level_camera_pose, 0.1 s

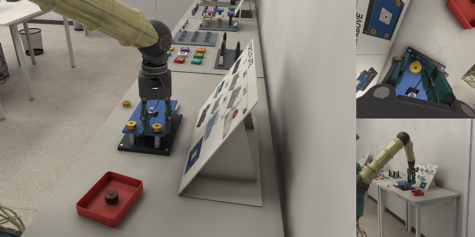R -55 448 753, 1 100 1, -100 1 -4, 42. Base. Camera 1358, 0 50 87, 100 -1 0
R486612438501600501400501496042 B500500500

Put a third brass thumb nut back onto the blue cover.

R486611438
